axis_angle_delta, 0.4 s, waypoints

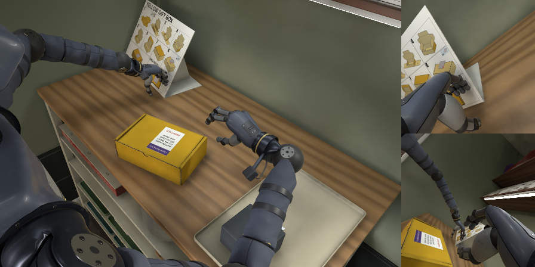R 556 1 1086, -3 79 -62, -2 62 79, 43, tips 15 18 124, 24 76 126, 6 76 126, -10 41 66, -21 39 59. L 694 471 934, 23 1 -97, -97 -7 -23, 62, tips 15 -8 124, 21 -85 125, 4 -86 125, -12 -86 122, -28 -88 109. Base. Camera 65 -452 1653, 52 54 -66, 74 -67 3

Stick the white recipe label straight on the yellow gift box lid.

right position: 0.0 -0.1 0.1; rotation: 0.03 -0.06 -1.00 0.6; gripper: 4.3; thumb: 0.0 0.0 0.0; index: 0.0 0.1 0.0; middle: 0.0 0.0 0.0; ring: 0.0 0.0 0.0; little: 0.0 0.0 0.0
left position: 1.0 -0.4 0.0; gripper: 6.3; thumb: 0.0 -0.1 0.0; index: 0.0 0.0 0.0; middle: 0.0 0.0 0.0; ring: 0.0 0.0 0.0; little: 0.0 0.0 0.0
base: 0.0 0.0 0.0
